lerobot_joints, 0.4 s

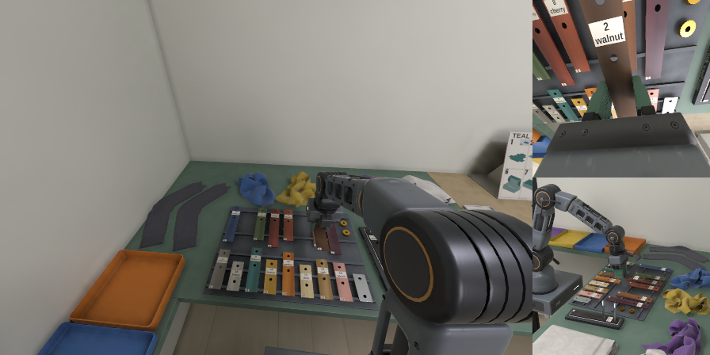R joints -7 10 112 0 51 4, 476 52 115, 12 2 -99, 6 -100 -1, 35. Torso joints 405. Base. Camera 26 176 628, 80 9 -60, 11 -99 0
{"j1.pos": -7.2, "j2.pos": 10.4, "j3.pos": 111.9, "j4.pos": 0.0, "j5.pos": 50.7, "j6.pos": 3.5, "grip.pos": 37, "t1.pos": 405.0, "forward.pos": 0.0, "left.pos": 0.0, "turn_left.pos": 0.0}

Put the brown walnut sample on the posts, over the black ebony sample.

{"j1.pos": 6.8, "j2.pos": 7.9, "j3.pos": 113.8, "j4.pos": 1.9, "j5.pos": 51.5, "j6.pos": -12.2, "grip.pos": 32, "t1.pos": 405.0, "forward.pos": 0.0, "left.pos": 0.0, "turn_left.pos": 0.0}
